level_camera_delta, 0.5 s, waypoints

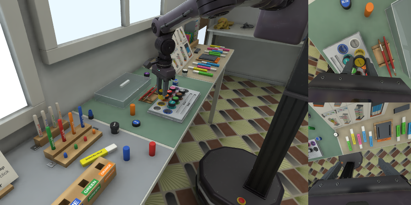R 396 171 1297, 0 100 0, 55 0 83, 110. L 52 442 825, 0 100 0, -55 0 84, 34. Base. Camera 529, 2 52 85, 100 -4 0

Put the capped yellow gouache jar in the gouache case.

R501500500500500500500 L502532501500500500495 B500500500
